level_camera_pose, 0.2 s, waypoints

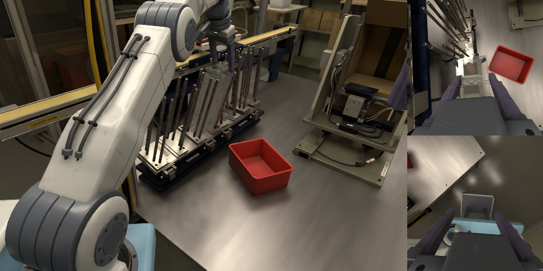R 146 69 123, 0 100 0, 9 0 -100, 80. L 71 269 839, 17 92 35, 76 10 -64, 54. Camera 672, 2 54 84, 100 -3 0
R536517281500600500509500400080 L518567460517592535576510436054

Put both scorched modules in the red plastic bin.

L518566460517592535576510436049
